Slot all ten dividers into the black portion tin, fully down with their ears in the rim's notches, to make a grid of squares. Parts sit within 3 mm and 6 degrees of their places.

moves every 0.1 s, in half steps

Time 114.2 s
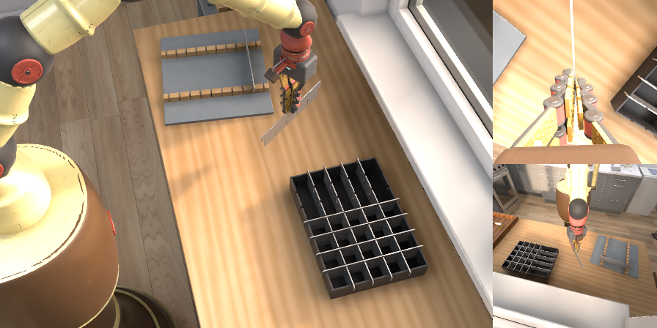C554 R519776494499600500573501432001e443643456

R570496384498540499500
R570496384498540499500
R570496384499540497500
R569496386501538498500
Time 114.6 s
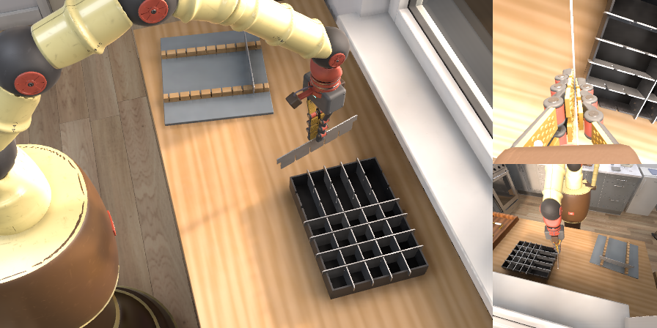C554 R531776474499600499554500416001e450645445

R567500385500538500500
R565506389498538499500
R558520405498534499500
R542534429498526499500
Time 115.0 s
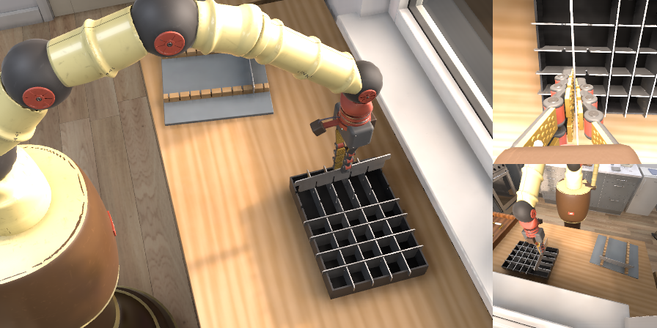C554 R546780450498600500529501404001e458651434

R522536459499514497500
R506528485
R497512501499500497500
hold
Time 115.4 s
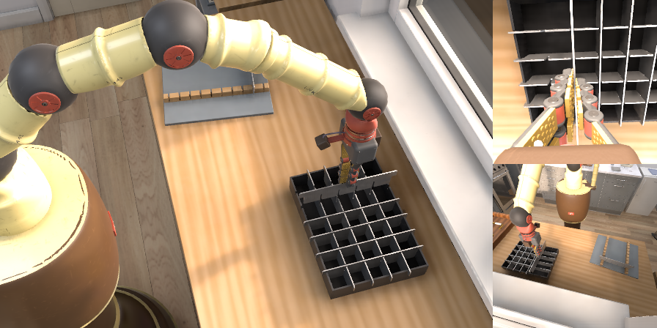C554 R548785447499600499525500403001e461656432

hold
hold
hold
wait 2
R497496503
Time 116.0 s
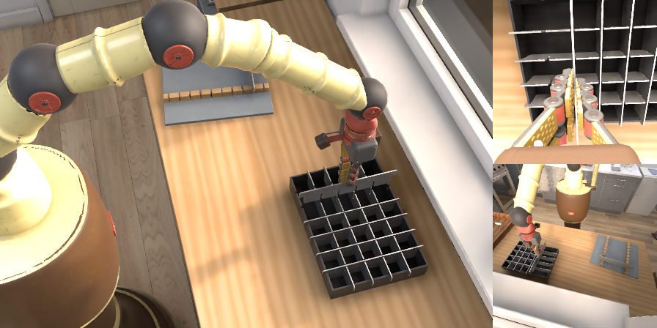C554 R548785447499600499525500403001e461656432

hold
hold
hold
R496504500
R496514498
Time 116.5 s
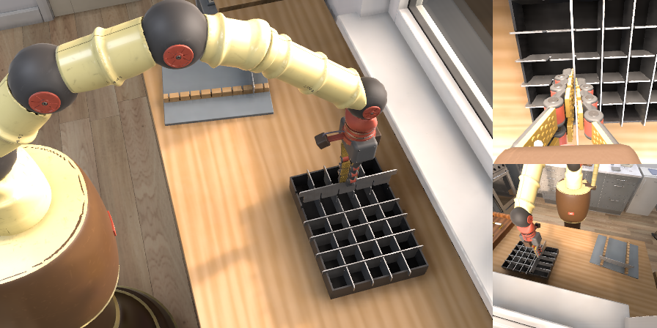C554 R548785447499600499525500403001e461656432

R496530498
R498536499
R496534500
R497524501
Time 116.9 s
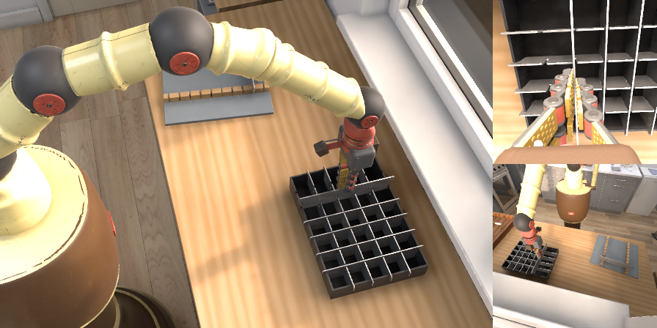C554 R548792447499600499525500403001e463661433

R498518499
R498518499
R497516501
R497512501500500500514
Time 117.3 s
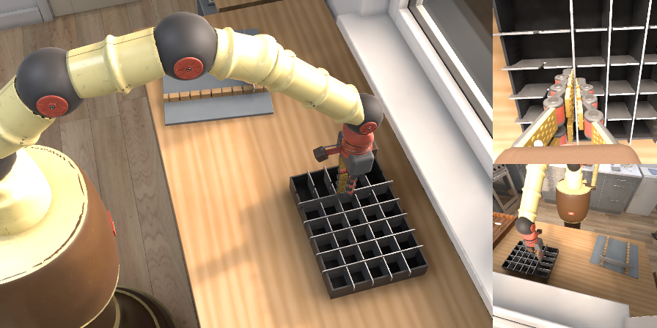C554 R548797447499600499525500403001e465664433

R497504501500500500503
hold
R497496501
hold
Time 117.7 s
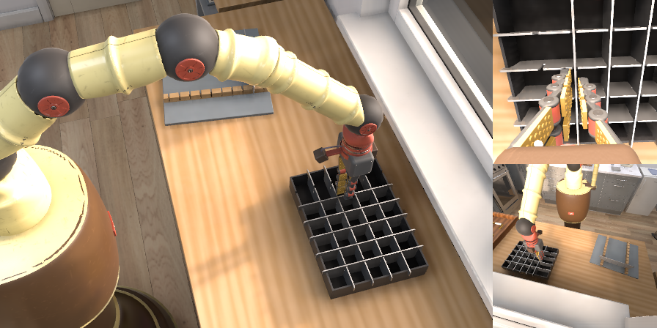C554 R548798447499600499525500403008e465664433

hold
hold
hold
hold
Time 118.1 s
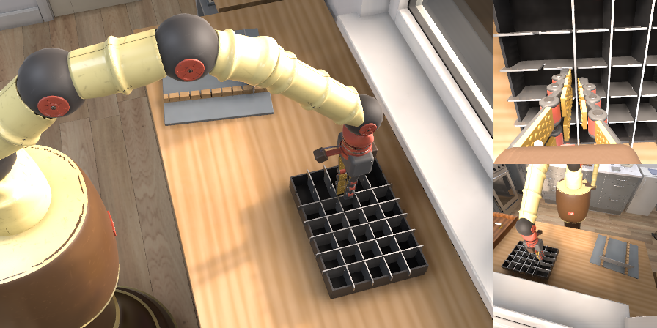C554 R548798447499600499525500403008e465664433

R496488500500500500507
R497478503500500500508
R494482513
R493496521501500498500
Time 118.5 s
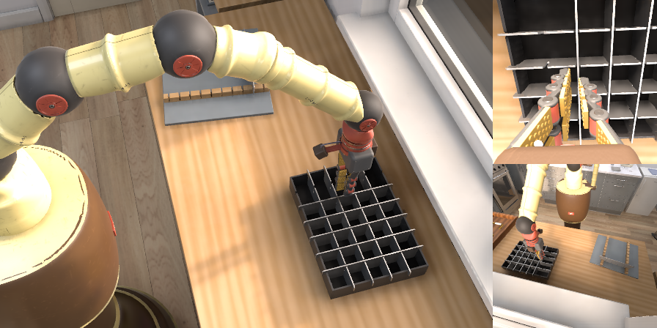C554 R547796449499600499525500403013e464663433

R492512518
R497514507
R498510499
hold
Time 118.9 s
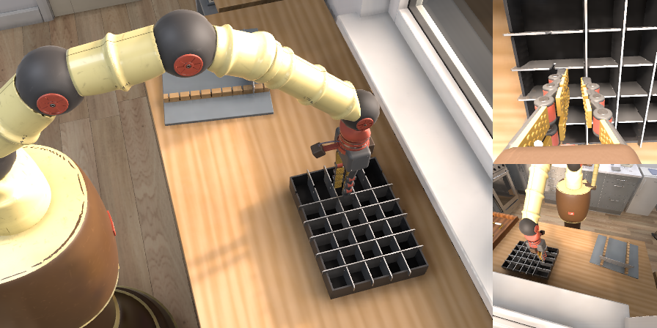C554 R547798451499600500525500403016e464664435

hold
R499490497
R497474501
R489448515500494500500
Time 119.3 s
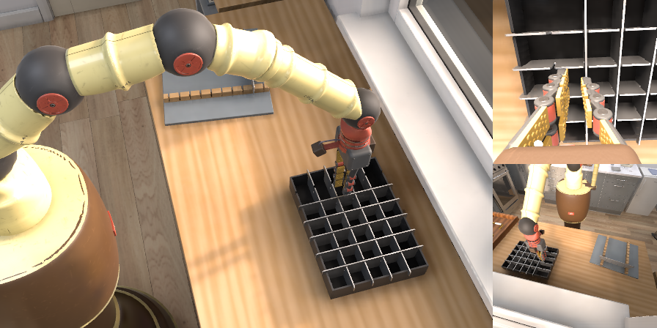C554 R547796451499600500525500403016e464663434

R478432536500486500500
R458440571500474500500
R444464604500464500500
R435486625500458500500
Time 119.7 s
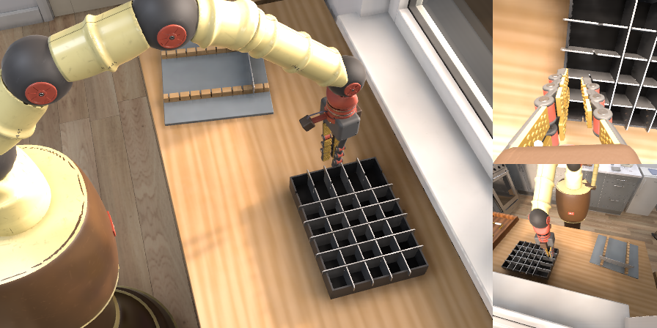C554 R539786467500600500544500410016e457654441

R436494627500456500500
R435498625499454502500
R439494622500454500500
R437496621502456501500
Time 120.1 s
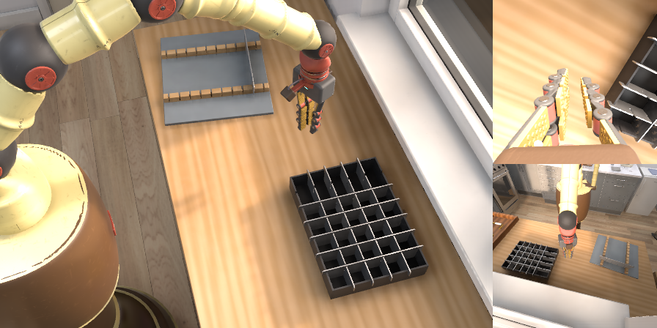C554 R526786493500600499570499428016e451652454

R437496621502456501500
R435496620502456501500
R437496621502456501500
R437496621502456501500
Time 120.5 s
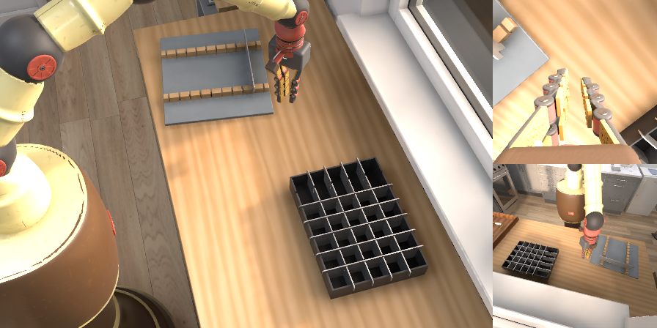C554 R515786514500600499586499450016e444653467

R437496621502456501500
R437496621502456501500
R437496621502456501500
R437496621502456501500
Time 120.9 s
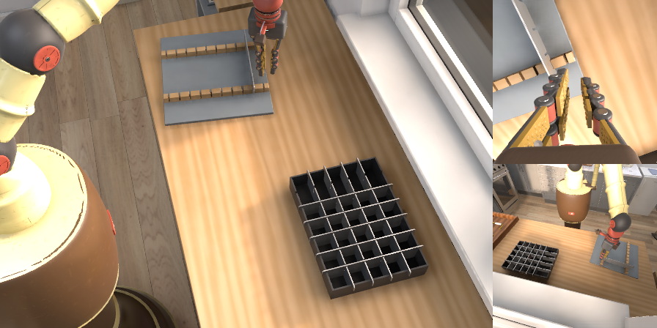C554 R501786543500600498598500482016e438657481

R439498617502456501500
R444506604502460501500
R455514585502468501500
R470520555503480499500
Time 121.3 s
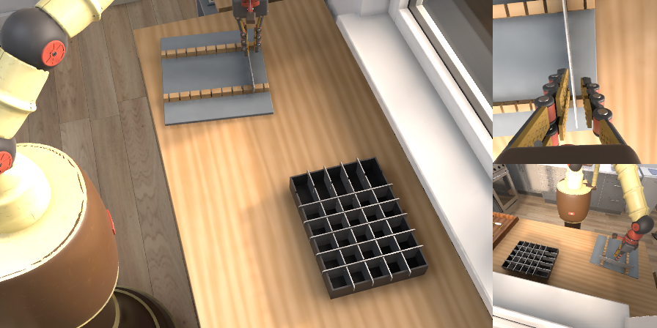C554 R492788562500600498600500506016e432665492

R484518526503490499500
R493510506
hold
R500496496502500501500
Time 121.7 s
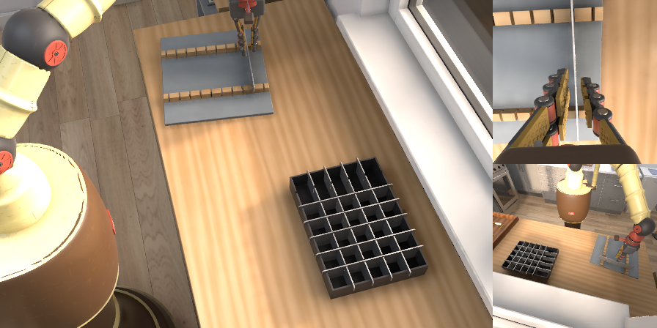C554 R490791566500600499599500511016e431668495

hold
R499496497
hold
hold
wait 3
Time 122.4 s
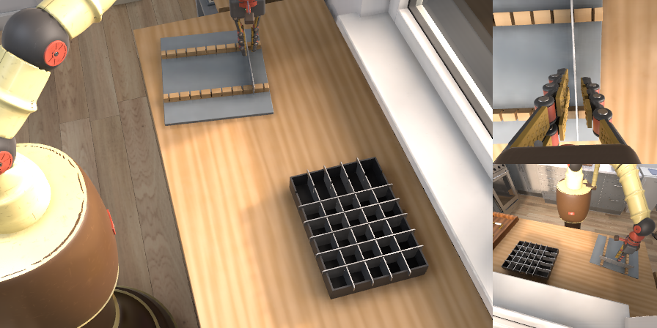C554 R490791566500600499599500511016e431668494

hold
R500496496
hold
hold
R498496495
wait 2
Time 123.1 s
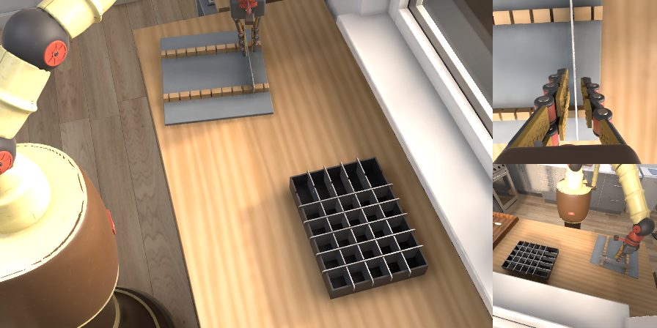C554 R490791565500600499599500511016e432668494

R499502497
R499508497
R497520497
R499528497
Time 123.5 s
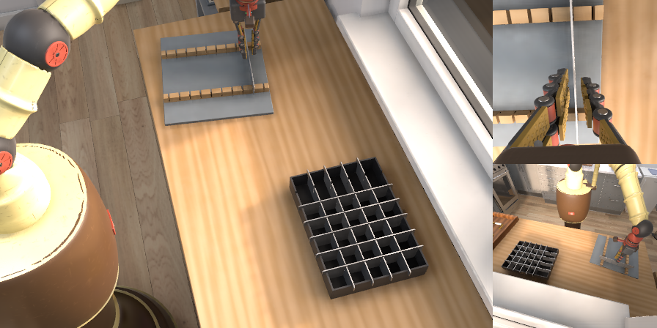C554 R490793565500600499599500511016e432669495

R497526497
R499516497
hold
hold
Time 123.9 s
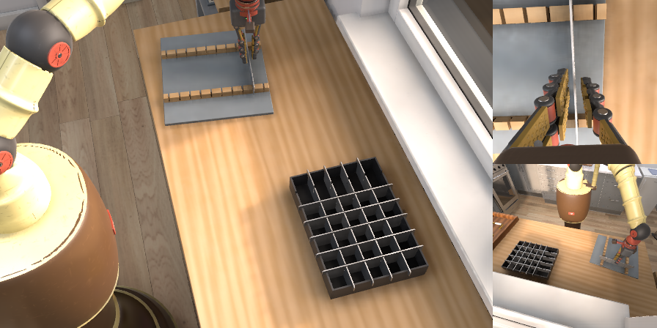C554 R490798565500600499599500511016e433672495

R497496497
R497496497500500500484
hold
R499496497
hold
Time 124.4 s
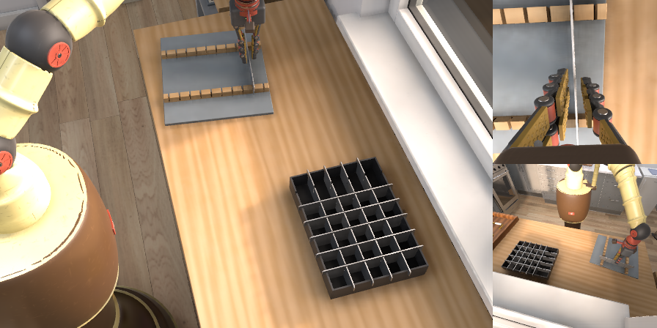C554 R490798565500600499599500511016e433672496

hold
hold
hold
hold
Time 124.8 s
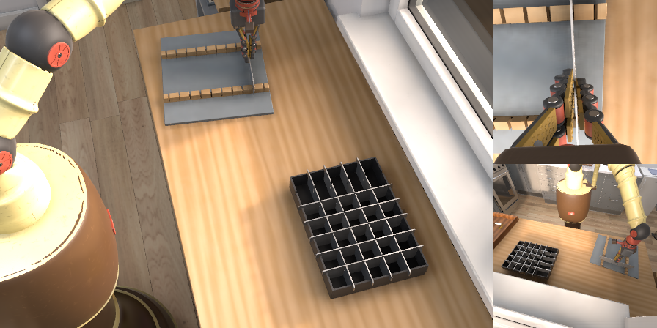C554 R490798565500600499599500511002e433672495

hold
hold
hold
hold
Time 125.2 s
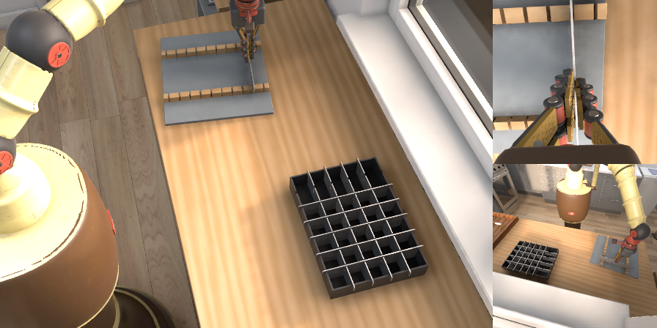C554 R490798565500600499599500511001e433672495

R499482497
R499464497
R499434497
R500414489500502500500
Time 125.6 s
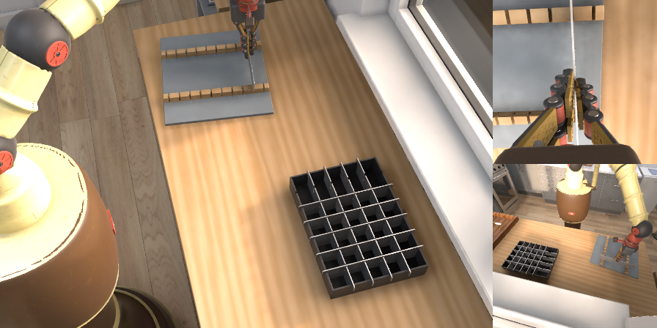C554 R490792565500600499599500511001e432669494

R517406460500514500500
R535420424500528500500
R553448392499538502500
R562474376499544502500
